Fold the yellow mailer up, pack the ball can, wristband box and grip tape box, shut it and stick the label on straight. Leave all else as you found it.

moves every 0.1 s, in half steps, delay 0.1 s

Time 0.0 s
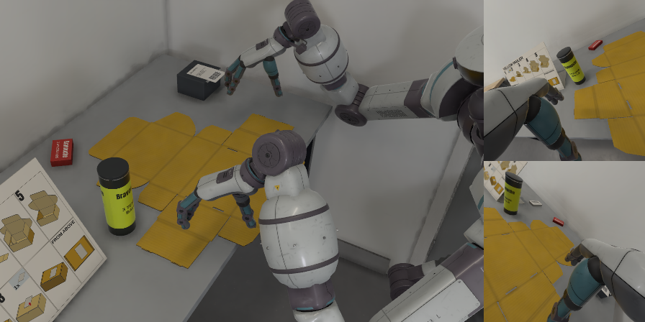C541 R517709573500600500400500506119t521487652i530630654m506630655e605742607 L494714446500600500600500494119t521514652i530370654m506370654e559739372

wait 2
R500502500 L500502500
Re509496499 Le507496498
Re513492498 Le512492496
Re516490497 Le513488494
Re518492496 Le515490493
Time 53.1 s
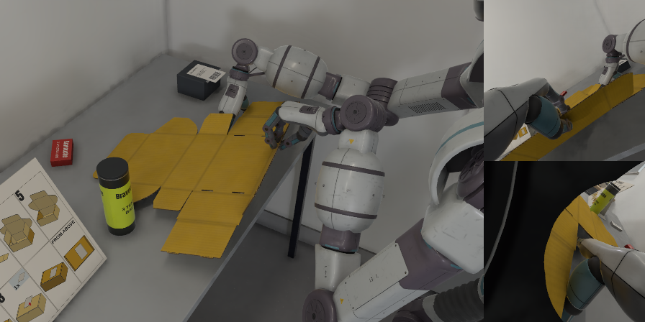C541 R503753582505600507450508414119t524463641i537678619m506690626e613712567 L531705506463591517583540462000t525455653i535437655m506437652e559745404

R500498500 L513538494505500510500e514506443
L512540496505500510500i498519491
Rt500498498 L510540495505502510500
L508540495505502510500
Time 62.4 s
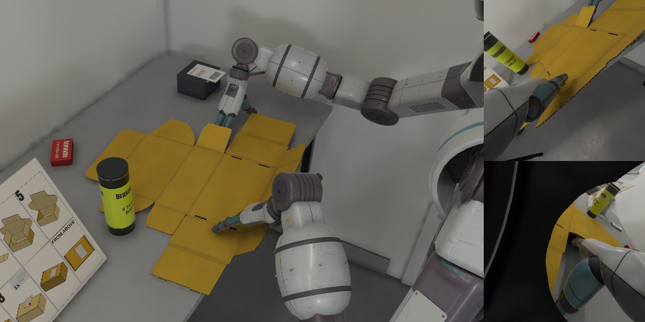C541 R503753582505600507450509414119t540460639i537677620m506690626e613712567 L523749458517598489584480449035t574373592i537326624m506308624e559735347

L500516500
L500516500t499500500m501502502
hold
Li501496494m501504504
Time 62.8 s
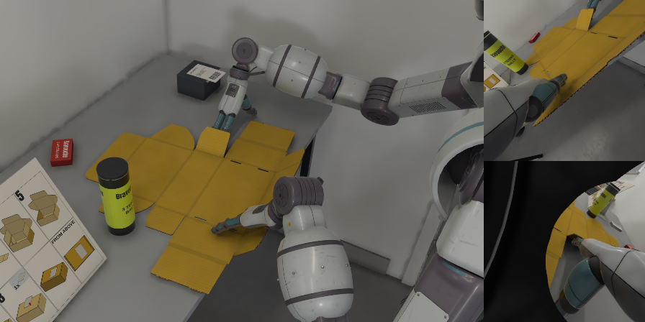C541 R503753582505600507450509414119t540460639i537677620m506690626e613712567 L523751458515598490584482449035t573372592i537326624m506308622e560736346

Li501496494
Li501495493m501505505
R499500497 Li501496493m501504505
R494500494 L501506498i500499497
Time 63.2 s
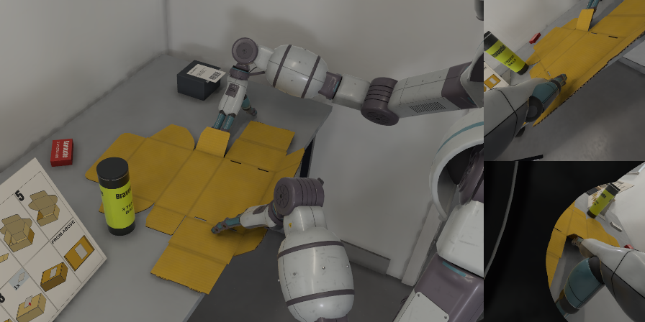C541 R503753582505600507450509414119t540460639i537677620m506690626e613712567 L523752458515598491584483449035t573372592i537325623m506308622e561736345

R490500488500498500500 Li500500499m501504505
R486500484 Lm501505506
R485500484500496500500 Li500497496m501505507
R485500484 Lm500506507
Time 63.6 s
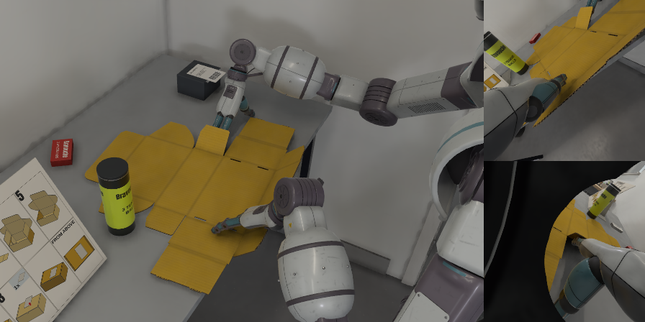C541 R501753579505600507451509413119t540460639i537677620m506689627e612712566 L523752458514598491584483449035t573372592i537327624m506308623e561735345

R485500484 Li500496495m500507508
R485502484500498500500 Li501496494m500506507
R485500484500496500500 Li501495493m501507508
R485500484 Lm501507508
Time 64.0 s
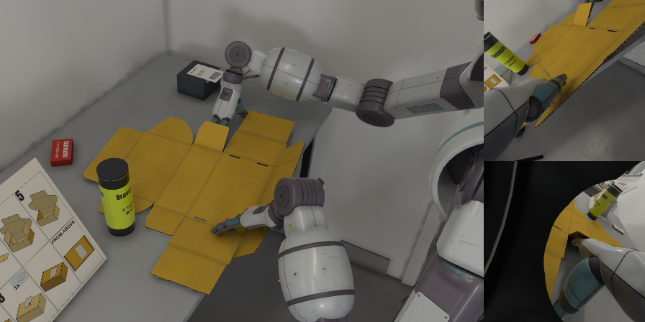C541 R498753576505600507453509412119t540460639i537677620m506689627e609712565 L523751458514599491584483449035t573372592i537326623m506309624e561735345

R486500484500498500500
R486500484500498500500 Lm501508508
R486500484
R491500488500498500500 Lm501508508
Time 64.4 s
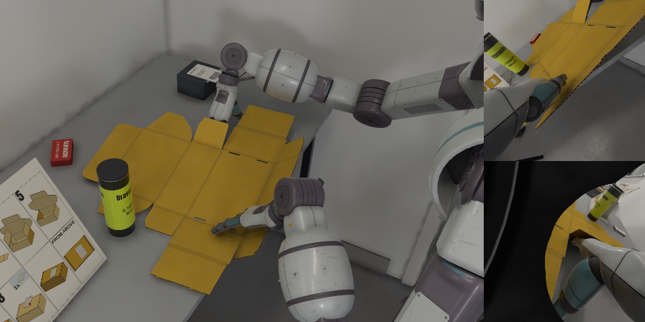C541 R496753573505600507454508411119t540460639i537677620m506689626e606711563 L522751458514599491584483449035t573372592i537324622m506310624e561735345

Lm501508509
Li500497496
hold
L504508501m502508509
R496500499 L507512511498500495500
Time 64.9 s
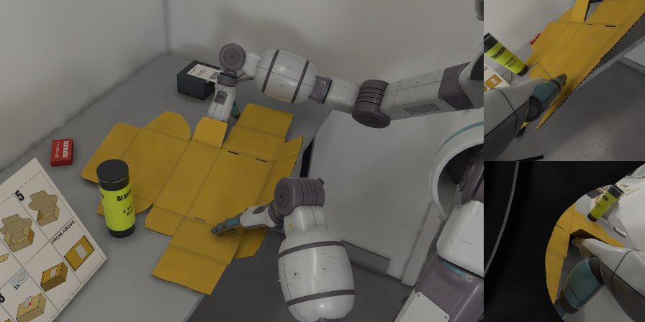C541 R495753572505600507455508411119t540460639i537677620m506690626e605711563 L522751458514599491585483449035t573372592i537324622m506310625e561735345

R494500500 L511516521499500497500i500498497
R494500500 L515518524499500497500i501497496
R494500500 L516518527499502497500m506508508
R494500500 L516518527501502498500i501498497m507508508
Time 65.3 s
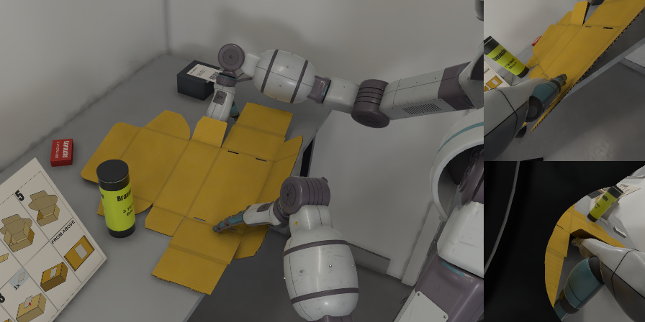C541 R494753572504600507455508411119t540460639i537677620m506690626e604711562 L524753462510599493586488451035t573372592i537324622m503311626e562737347

R491500501500498500500 L518518528501502496500i501499497
R491498501 L518520528499504496500i502499497m507506506
R492498499 L517520530499504497500
R494498500 L519522530499504497500i504499497m507505505
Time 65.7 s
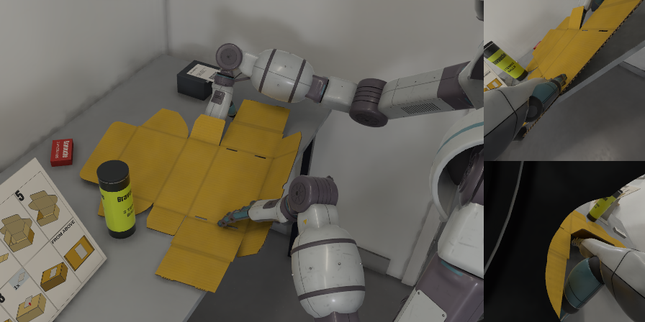C541 R493753572504600507456508411119t540460639i537676621m506690626e603710562 L526754467506600496587493452034t573372592i535323621m505313628e565740350

R494498500i501501499 L519522530499504497500t499499500i505499497
R492498499t497502501 L519524530497506497500i506499496m507505505
R491500497502498501500t493502502 L517524530498506495500i506500496m508504505
R490500498t495501501 L514524531498508495500i506502499
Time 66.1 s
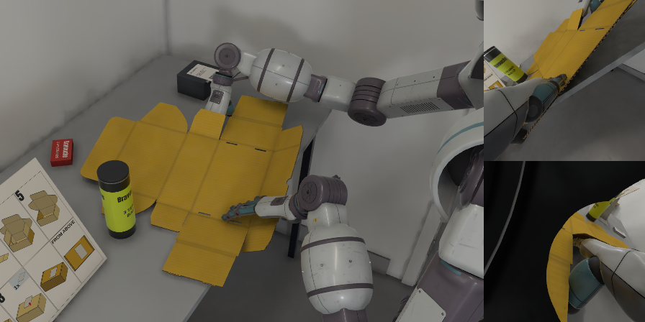C541 R492753572505600507456508411119t538461640i537676621m506690626e601709562 L529756473500600499589500454035t573372592i537321617m505312627e569743354

R492500499t499500500 L514524531499508497500t501500500i504501498m508504505
R494500500t498501500 L514524531499508497500m508505505e496504518
R492500497t499501500 L514524531499508497500t499500500i502501501m509504504
R491500497502500501500 L514526531497508497500t498499500i502502503
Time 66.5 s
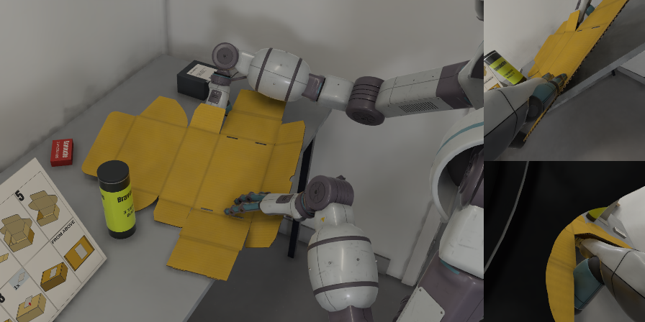C541 R491753572504600506457508410119t533463641i537676621m506690626e600708562 L531758478494600503589506455037t573372592i539321613m504310625e572744356

L514530531497510497500m510506506
R492500497 L516532531497510497500t501501500i502503505m511507508
R491500495504500501500t486499500 L517532534495512496500t503502501i503504506m512508509
R491500495 L517534534493512495500i504504507m512509510
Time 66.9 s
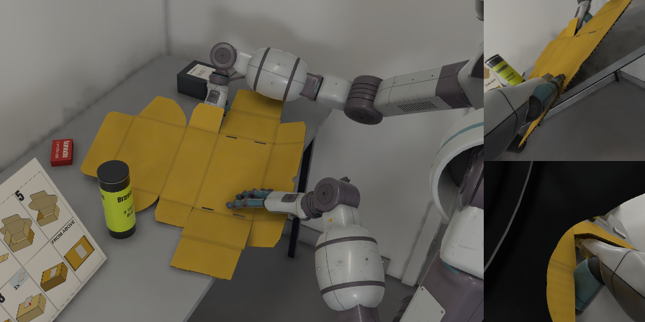C541 R489753573504600506458507410119t532463641i538676621m506690626e598707561 L532760484488599508589514457037t568370591i536319612m504307622e576746358

R491500495t487499499 L516536533493514495500t504502501i505505508m512510511
R491500495504500499500t488498496 L517540534491514495500t506503501i507506508
R489498494t489498496 L516540533489514494500t507503502m513512513
Rt493500498 L514536526t508504502i508507509m513513514e473500522
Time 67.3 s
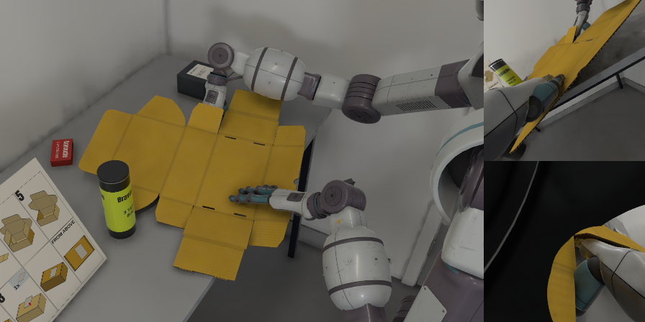C541 R488754573505600505459507409119t513466642i537676622m506690626e596706561 L534762489480597513588523459039t568370591i535317612m504306620e580748360

Li508508510m514514515
Li508508511m514515516
Li508509511m514516517
R496498494 Li508511513m514517517
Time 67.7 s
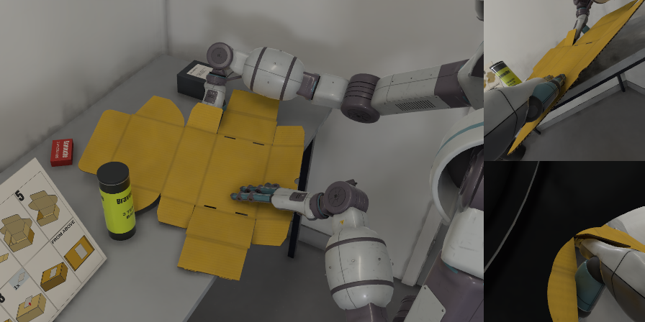C541 R488754573505600506459507409119t508467641i537675622m506690626e596706561 L534762491478596514588526460039t571371591i536318613m505306620e581748361

R491498497 Li508514515m513518518
R487496502 Li509514516m513519519
R485494505 Li509514515m513519519
R485494507t488499497 L508534507t503502501i508513514m512520519
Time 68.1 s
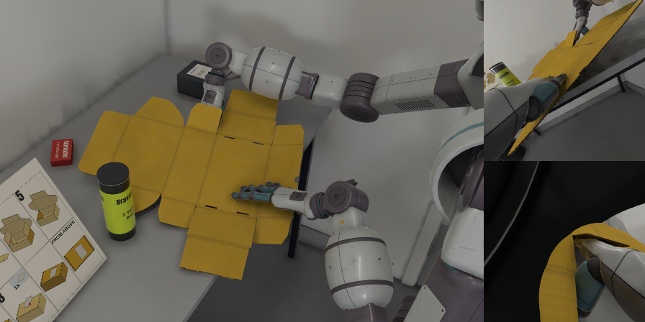C541 R487754574505600506459508409119t508467641i538675622m506690626e595705561 L534762491477596514587527459039t574373592i538319616m507308623e580748361

R485496507t487500496 Lt503502501
R486494510t487500496 Li506512512m510520518
R485494512499500502500t497498498 Lt503501501m509520518
R483494511t503498500 Li504512512m508520518
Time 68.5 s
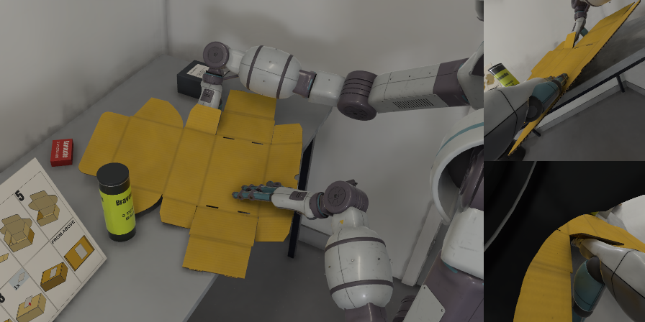C541 R485754576504600508459509409119t494467637i538675622m507690625e593703561 L534762491477596514587527459038t576374592i540321618m509310625e580748361

R486494510 Lt501500500i503513513
R486494510500500500500 Lt498499500i503514513m507519518
R486494510t501499500 Lt497499500
R487496508 Lt498499500i502514513m507519517
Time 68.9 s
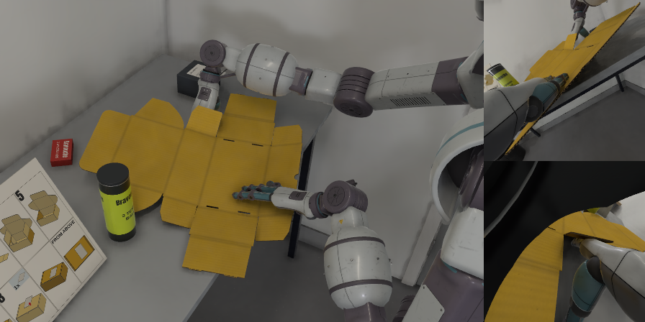C541 R482754578504600508460509409119t498466638i538675622m507690625e590701560 L534762491477596514587526458037t577374592i540322619m509310626e579748361

R490496505 Lt498499500m506519517
Lt497499500i501513513
Lt498499500
Rt500497498 Lt498499500i501513512
Lt498499500i501512512m506518516
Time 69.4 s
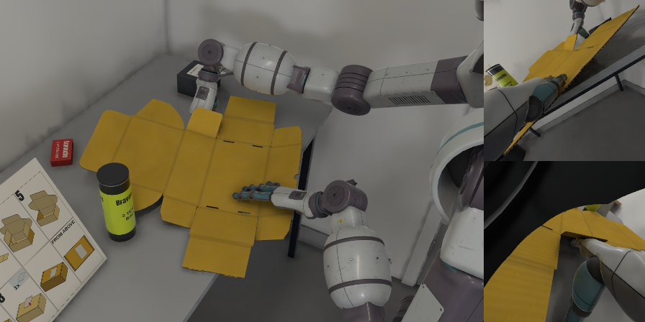C541 R481754579504600508459509409119t499468640i537675622m507691625e588699560 L534762491478597513587526457035t573372592i539323620m507311626e579748361

R497494501 L509534505t499500500
R499494502 L506536506t500500499i501512512
R499494502 L506536506
R499494502 L504538506t499499500
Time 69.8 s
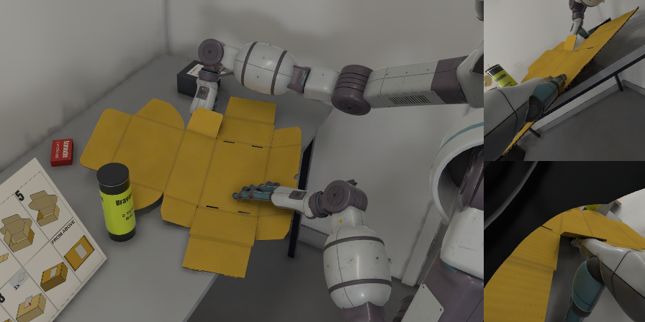C541 R481754579504600508459509409119t499466638i537675622m507691625e588699560 L534762492477596513586526457034t572372592i538323620m506311626e579748362

R499494504t499500500 L504540508t498499500i502511511m508517516
R499494504 L502540507
R499494504 L502540507t499500500
R499494504 L499540508i503510510
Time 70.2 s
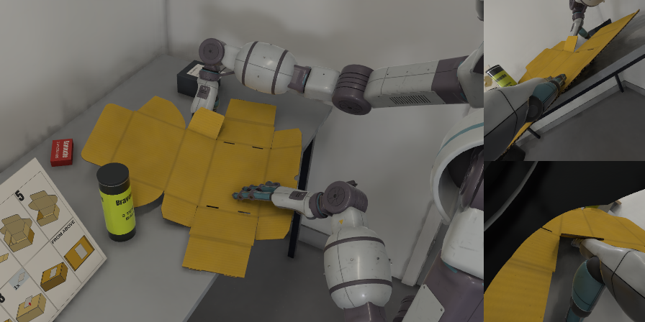C541 R482754580504600509459510409119t498467639i536675623m506690625e588699561 L534763492476596514586527457033t571371592i537324621m505311626e579748362

R499494504 L498542510m509516515
R499494504 L498542510i503509509m510516515
L497542509t499500500m510515514
R499494502 Li503509508
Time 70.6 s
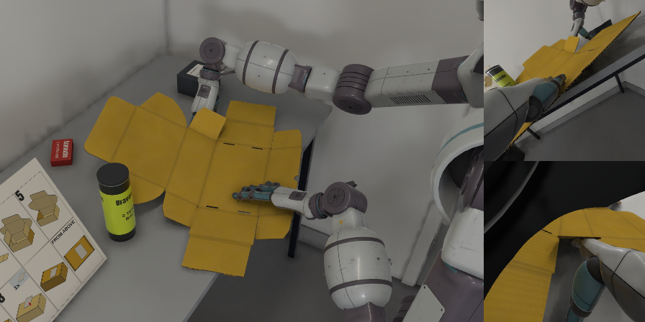C541 R483753581505599509459510409119t498468639i536675623m506690626e588699561 L533764493476596514586528457033t571371591i537324621m505312627e580748362

L497540508i504508508m510515514
R497496501 Lt500500501
Lm511515514
Li504508508m511515514
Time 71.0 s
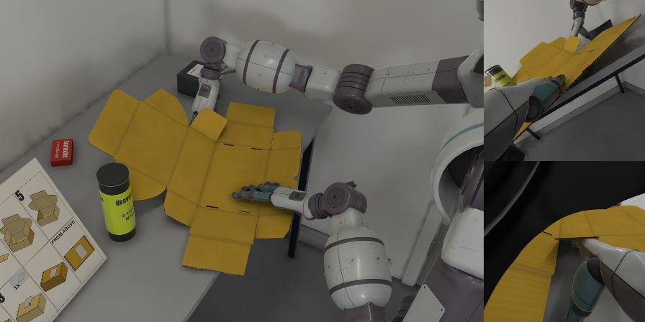C541 R483753581505599509459510409119t498468639i536675623m506690626e589699561 L533764493475596515586529457033t570371592i537324621m505311627e580748362

R496496501 Lt502501500i504507507m511515514
R493490502496496501500 Lm511515514
R490482505 L497536503t503501499
R490476503497494501500 Lt501500499m511515514
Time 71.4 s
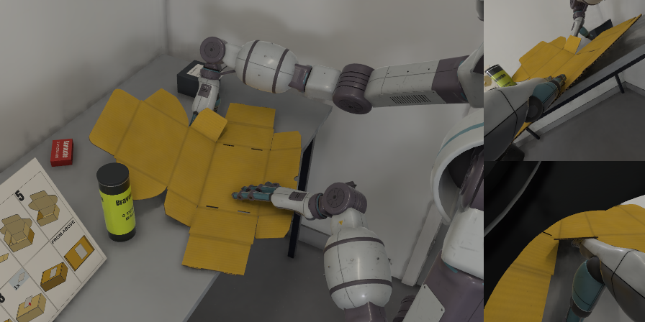C541 R483753581505599509459510409119t498468639i536675623m506690626e588698561 L533764493476596515586528457034t571372592i537324620m506311626e580748362

R494478500 Lt499499499i504507507
R499508502500502500500 L499502502500500500500t499499500
hold
R502510501 L497508503i501501502m506510509
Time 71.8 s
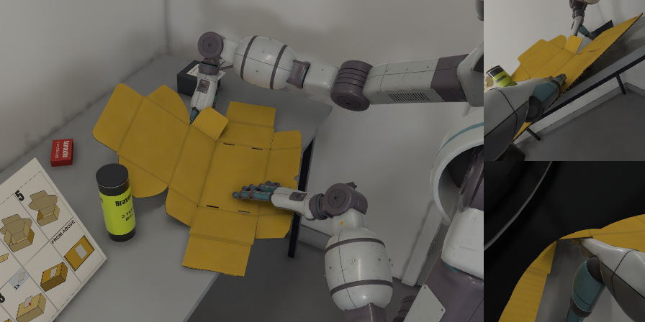C541 R482751582505599509460511409119t498468639i536676622m506690626e587696562 L533763493471594517585533459030t572372591i540327624m512315631e582748361

Lt500501500i499498498m502509508
Lt501501500i498498498m501506505
Lt501501500i497499499m499507506
Lt499500500i498495495m499503503
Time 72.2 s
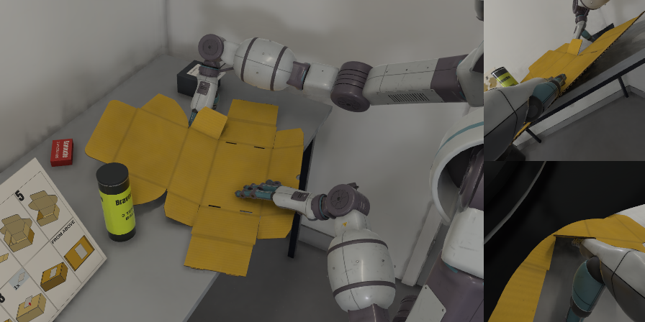C541 R482752582505599509459511409119t498468639i536676621m506690626e587697562 L533763493471594517585533459029t572372591i540328625m514317633e582748361

Lt500500501m501505505
Li499497496m500504504
Lt499500500m499503503
Lt500500499m499502503
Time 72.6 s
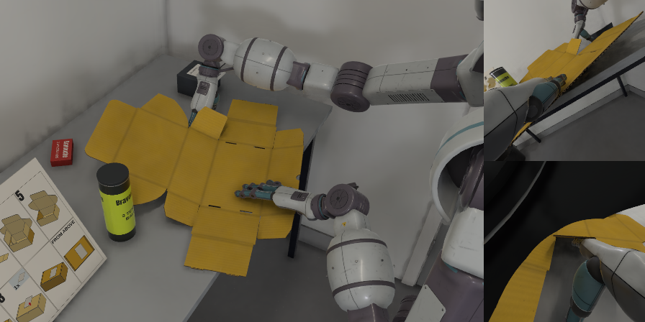C541 R482752582505599509459510409119t498468639i536676621m506690626e587697562 L533763493472595517585532458033t573372592i538323620m513315631e581748361

Lm498501502
Lt499500500m497502502
Lt501500500m496505505
Lm495504504
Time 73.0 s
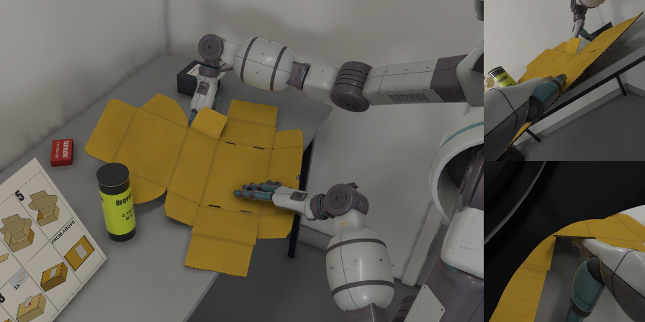C541 R482752582505599509459510409119t498468639i536677621m506690626e587697562 L533763493473595516585531458034t572372591i537323619m511312628e581748361

Lt500499500m495502502
L496508499t498500500m495502501
L496514499m495502502
L496518499m496502503
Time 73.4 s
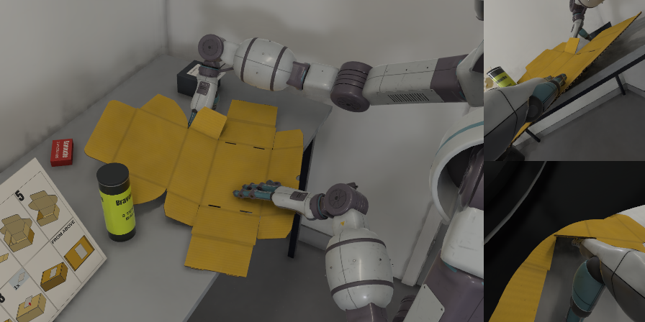C541 R482752582505599509460510409119t498468639i536677620m506690626e587697562 L533764494473595516585531457034t572372591i537323619m507311626e581748361

L498522499t497499500
L498524499t499499500
L498526499t498499501m498506507
L498528499t496499501i501502503m499508508
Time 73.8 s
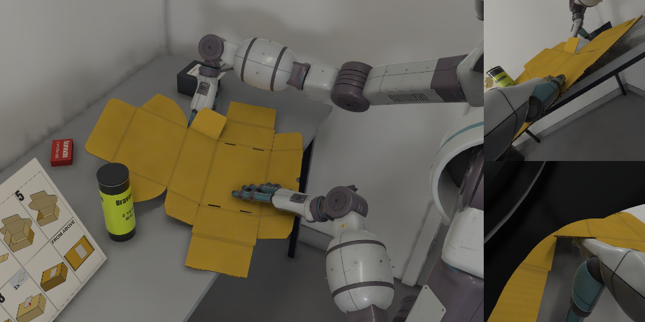C541 R482752582505599509459511409119t498468639i536677621m506690626e587697561 L533766494472595516585532457037t569371591i537321617m505307622e582748360

L498528499e492500504
L498528499t498500500m500510510
L498526499t499499500i501505507m500508510
R498498499 Lt499499500i501506508
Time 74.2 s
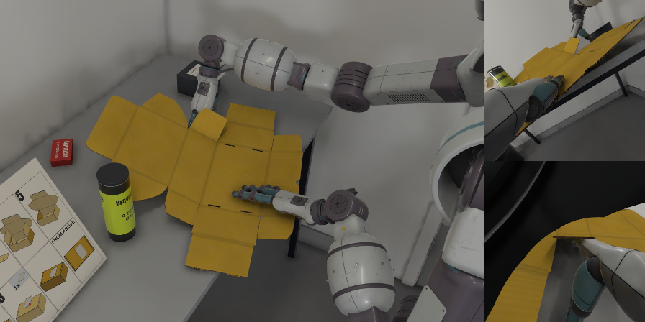C541 R482752582505599510460511409119t498468639i536676621m506690626e587697561 L533767494470594517584534458038t566370592i537319614m505305619e582748360

L501520498t499499499i501506507m500509511
Lt498500499i502507508m501511513
R498496499497498501500 Li502507508m501512514
R496492499495498502500 Lt503501500i501509510m501513515
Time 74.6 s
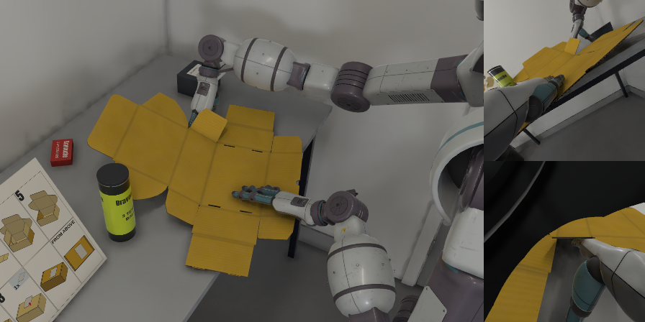C541 R482752583505599510460511409119t498468639i536676621m506690626e587697561 L533768494470594518584535458038t566370592i538319614m505305618e582748359

R495486496492496504500 Li501510511m501514515
R495482496494496504500 Li500510511m501515516
R498480495494496504500 Li500510511m501515517
R501478496497494503500 Lt499500500i500510511
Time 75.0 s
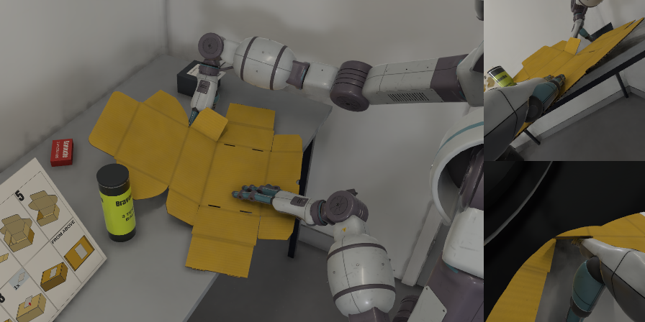C541 R482750582504600507461508408119t498468639i536675622m506690626e587696562 L533767494470594518584535459037t569371592i538320616m506307620e582748359

R503476497497494501500 Li500510512m501515517
R505476498 Lt498500500m501518519
R506478496498496499500 Lt497499500i500512513m501520520
R508482495498494499500 Li500511512m501521521
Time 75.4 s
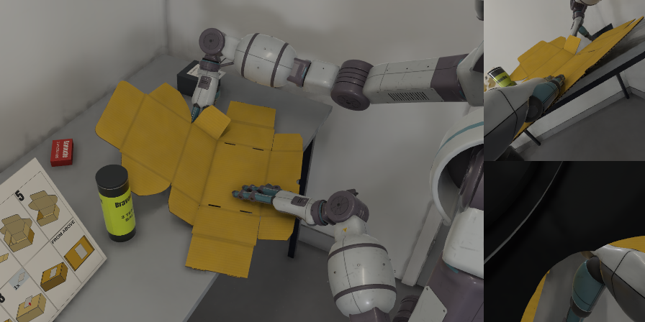C541 R482746582502600507463507407119t498468639i536675622m506690626e588696563 L533767494469593519584536459037t567371592i538320616m506307621e583748359

R511482493497494501500 Lt497499500i500511512m501521521
R511484493 Lt499499500i500512512m501521520
R510484495497496501500 Lt499500500i500512512m502521520
R510486495497494501500 Li500512512
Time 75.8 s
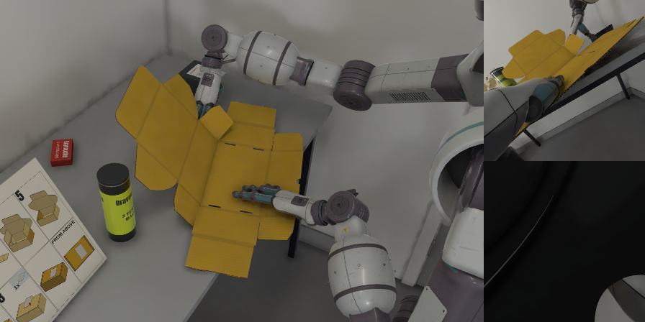C541 R485743581502600507466507406119t498468639i535675623m506690626e590697564 L533767494468593519583537459034t565370592i538322619m506309624e583748359

R513488494497494501500 Lt502501500
R515488495498494499500 Lt504501500
R515488495 Lt503501500i500509509
R515490495500494500500
